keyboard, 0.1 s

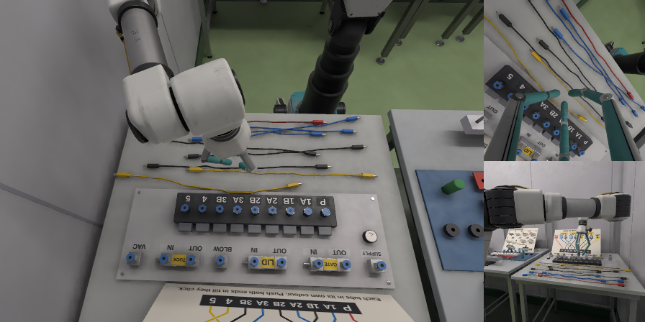R -21 545 264, 7 98 18, 96 -12 26, 20, tips 0 -17 200, 14 8 200, -14 8 200. Base. Camera 654, -1 90 43, 100 1 0

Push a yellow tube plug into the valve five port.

> a11 w1 i1 q4 z3
